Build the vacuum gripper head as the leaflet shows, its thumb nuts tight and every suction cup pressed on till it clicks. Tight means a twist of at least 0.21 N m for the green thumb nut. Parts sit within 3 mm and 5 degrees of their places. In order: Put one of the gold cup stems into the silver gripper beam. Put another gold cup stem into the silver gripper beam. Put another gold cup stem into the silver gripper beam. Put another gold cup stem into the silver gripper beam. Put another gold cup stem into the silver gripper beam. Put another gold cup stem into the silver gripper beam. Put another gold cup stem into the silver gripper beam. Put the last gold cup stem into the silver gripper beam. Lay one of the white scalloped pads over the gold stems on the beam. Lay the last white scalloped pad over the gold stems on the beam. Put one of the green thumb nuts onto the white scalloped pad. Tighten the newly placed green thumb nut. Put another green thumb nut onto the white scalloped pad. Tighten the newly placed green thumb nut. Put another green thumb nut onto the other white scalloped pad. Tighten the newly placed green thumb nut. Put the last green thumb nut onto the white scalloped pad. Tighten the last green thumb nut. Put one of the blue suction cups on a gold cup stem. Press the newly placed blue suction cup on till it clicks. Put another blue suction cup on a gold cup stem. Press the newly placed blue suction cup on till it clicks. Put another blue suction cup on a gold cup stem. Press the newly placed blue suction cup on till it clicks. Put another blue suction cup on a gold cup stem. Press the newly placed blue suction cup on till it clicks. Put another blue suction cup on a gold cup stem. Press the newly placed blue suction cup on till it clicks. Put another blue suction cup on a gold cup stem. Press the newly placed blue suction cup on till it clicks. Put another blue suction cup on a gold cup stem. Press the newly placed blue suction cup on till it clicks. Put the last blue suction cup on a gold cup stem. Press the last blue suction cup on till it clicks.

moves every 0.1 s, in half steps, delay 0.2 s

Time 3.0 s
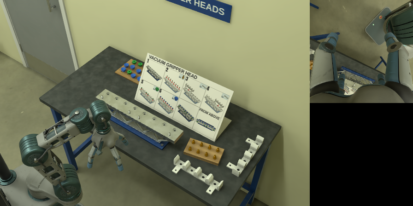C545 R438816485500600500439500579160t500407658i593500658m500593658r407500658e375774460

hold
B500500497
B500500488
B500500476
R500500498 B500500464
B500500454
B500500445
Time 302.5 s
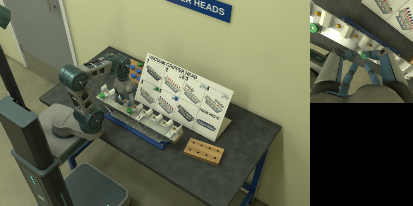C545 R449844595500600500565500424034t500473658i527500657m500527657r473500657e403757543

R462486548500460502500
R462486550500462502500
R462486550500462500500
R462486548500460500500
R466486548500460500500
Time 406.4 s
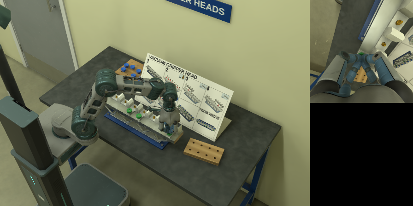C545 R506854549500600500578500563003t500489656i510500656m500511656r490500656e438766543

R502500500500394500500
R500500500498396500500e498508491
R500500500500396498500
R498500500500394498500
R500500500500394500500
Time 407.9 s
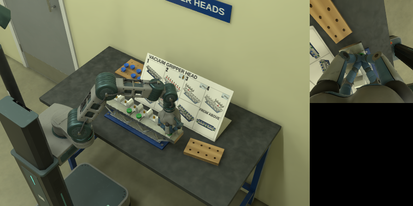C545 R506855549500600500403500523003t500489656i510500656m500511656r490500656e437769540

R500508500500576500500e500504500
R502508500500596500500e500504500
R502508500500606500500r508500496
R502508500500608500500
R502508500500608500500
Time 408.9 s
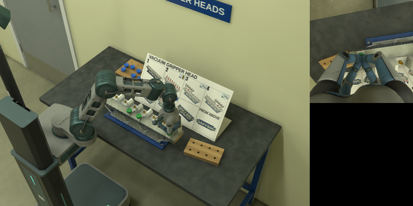C545 R506855549501600500512500599003t500489656i510500656m500511656r490500656e437767542

R500508500500608500500
R500508500500608500500
R500508500502608500500
R500508500502608500500
R500508500500608502500
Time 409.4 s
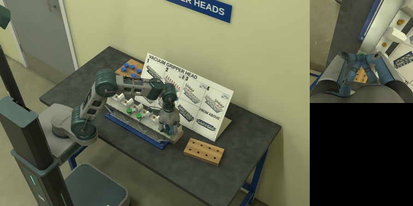C545 R506855549501600500588499547003t500489656i510500656m500511656r490500656e437766543

R500508500500608502500
R500508498500608500500e504500503
R500508498500608500500
R500508498500608500500
R500508500502608500500
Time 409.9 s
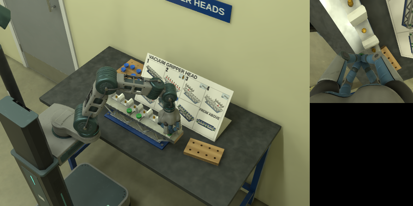C545 R506855549501600500589499455003t500489656i510500656m500511656r490500656e438765545

R500508500502608500500
R500508500500608500500
R500508500500608502500
R498508500500608500500e503500507
R498508500500608500500e501500504
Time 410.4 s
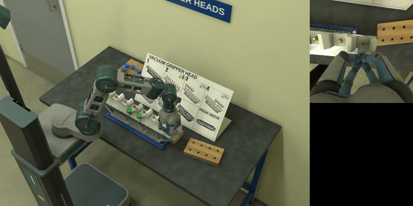C545 R506855549501600500514500401003t500489656i510500656m500511656r490500656e438764547

R498508500500608500500
R500508500500610502500
R500506500500606500500
R498506500500588500500
R498506500500568500500
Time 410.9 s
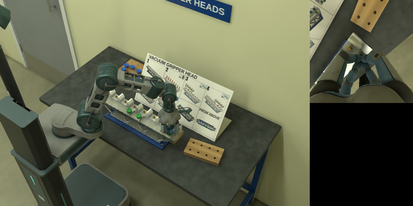C545 R506855549500600500427500432003t500489656i510500656m500511656r490500656e439763550

R498506502500538500500
R500506502500514500500
hold
hold
hold
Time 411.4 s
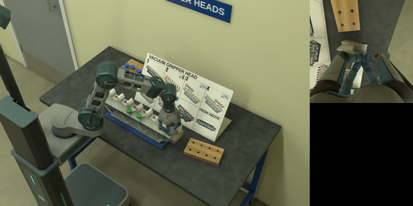C545 R506855548501600500403501475003t500489656i510500656m500511656r490500656e439763552

hold
hold
hold
hold
hold
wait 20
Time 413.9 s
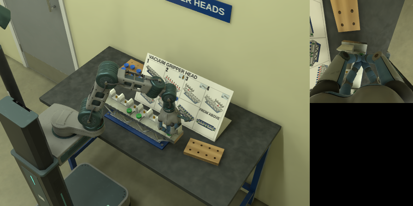C545 R506855548501600500403500475003t500489656i510500656m500511656r490500656e439763552

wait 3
R500500502
R500496502
R500492500
R500490500500498500500i493500496r507500496
R500494500500484500500t500500499i498500498m500497498r502500498
R500498500500464500500t500492501i508500500m500507500r492500500
R500500500500442500500t500487502i514500502m500514502r486500502e499502485
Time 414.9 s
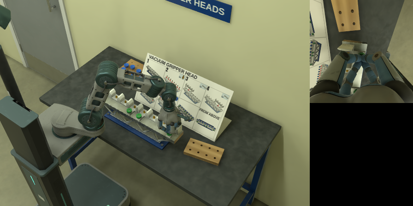C545 R506854549500600500403500475003t500489656i510500656m500511656r490500656e438763552

R498500500500426500500t500488502i514500502r487500502
R498502500500418500500
R500500502500420500500m500504500
R502500500500434500500
R500500498500450500500r499500500
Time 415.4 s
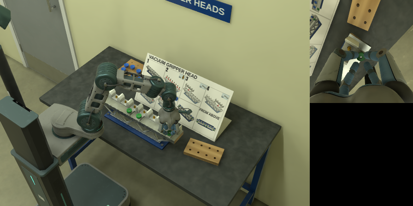C545 R506854549501600500430500429029t500475658i524500658m500524658r476500657e438763550

R500500500500472500500
hold
hold
hold
hold
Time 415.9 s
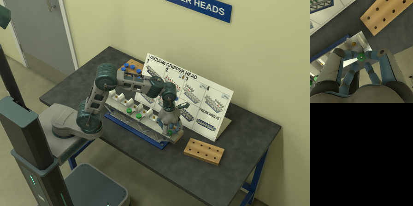C545 R506854549501600500461500408032t500475658i526500658m500525657r475500657e438763549

R502504500
R504508501
R504512501
R500514500
R498516500
R498514500
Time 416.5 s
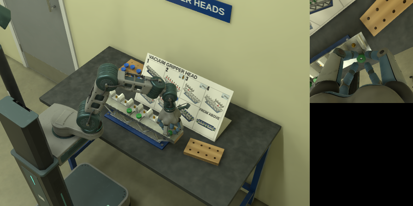C545 R507855549501600500461500408032t500475658i526500658m500525657r475500657e439764549

R500508500
hold
hold
Rt500506500i494500500m500495500r505500500
hold
Rt500506500r505500500
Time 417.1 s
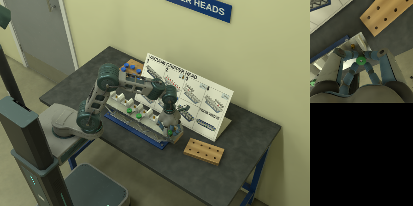C545 R506858549501600500461500408032t500475658i526500658m500525657r475500657e440764549

Rt500500499i494500500m500500499r500500499
Rt500506497i493500496m500492496r508500496
Rt500513493i482500490m500481490r519500490
Rt500516492i479500488m500477489r524500488
Rt500515493
Rr522500489
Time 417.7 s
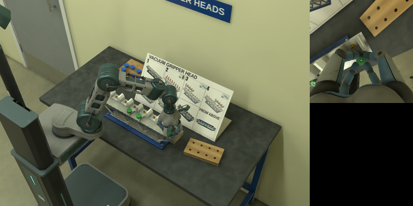C545 R506858549501600500461500408024t500479657i520500657m500522657r477500657e440764549

Rm500479489
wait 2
R500500500500510500500
R500500500500524500500
R500500500500538500500
R500500500500548500500
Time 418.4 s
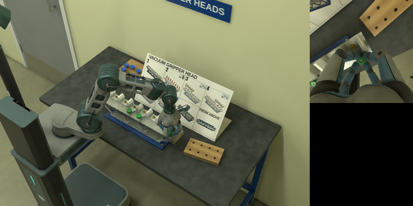C545 R506858549500600500459500409022t500480657i520500657m500521657r478500657e440764549

R500500500500552500500t500515493i478500488m500478488r523500488e500500498
R500500500500552500500t500517491i476500486m499475486r526500486
R500500500500542500500t500515493i478500488m499477488r524500488
R500500500500532500500t500514493i480500489m499479489r521500489
R500498500500518500500m499479489
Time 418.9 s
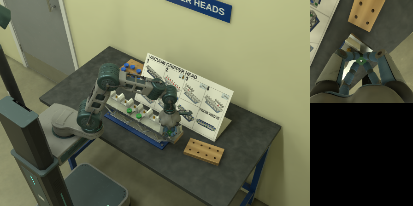C545 R506858549500600500426500433022t500480657i519500657m500521657r478500657e440764550

Rt500516492i477500487m499476487r524500487
Rt500518491i474500485m499474485r527500485
Rt500519490i472500483m499471483r530500483
Rm499471483
Rt500510496i485500493m500485493r516500493
Rt500499500i501500500m500501500r499500500
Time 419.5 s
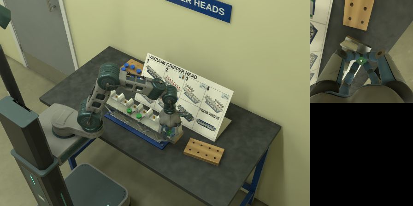C545 R506858549500600500416500445023t500480657i520500657m500521657r478500657e440764550

Rt500498500i502500500m500502500r498500500
Rt500497500i503500500m500503500r497500500
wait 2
Ri501500500r500500499
Rt500499500i502500500r501500500
R500500502500484500500
R500500502500454500500
R500500500500432500500
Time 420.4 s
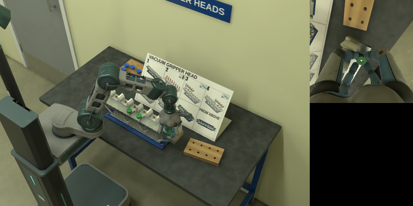C545 R506858549500600500417500444030t500476657i524500657m500525657r475500657e440764550

R500500498500424500500
R500500500500440500500
R500500500500470500500
hold
hold
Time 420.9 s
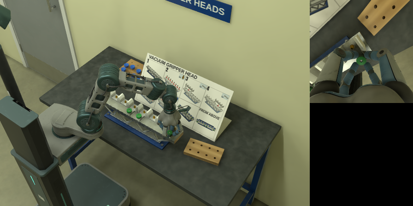C545 R506858549500600500457500410030t500476657i525500657m500525657r475500658e440764549

Rt500505500i495500500m500495500
R500500500500500500500
Rt500505500i495500500m500500501
Rt500501499i498500499m500498499r503500499
Rt500508496i488500494m500486494r514500494
Rt500515491i477500487m500475486r524500487
